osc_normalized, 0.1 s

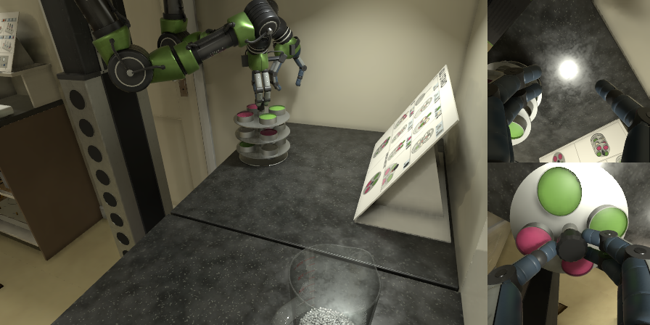R 387 107 1050, 3 -2 -100, 61 -79 3, 25, tips 0 -20 145, 12 23 146, -12 22 146. L 410 299 1045, 0 0 -100, 71 70 0, 60, tips 0 39 145, 12 -38 146, -12 -38 147. Base. Camera 771 -762 1353, -41 78 -48, 90 43 -7

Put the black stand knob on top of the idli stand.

[0.000, 0.000, 0.000, 0.000, 0.000, -0.069, 0.84, 0.000, 0.000, 0.000, 0.000, 0.000, 0.000, 0.000, 0.000, 0.000, 0.000, 0.000, 0.000, 0.000, 0.000, 0.000, 0.03, 0.000, 0.000, 0.000, 0.000, 0.000, 0.000, 0.000, 0.000, 0.000, 0.000, 0.000, 0.000]
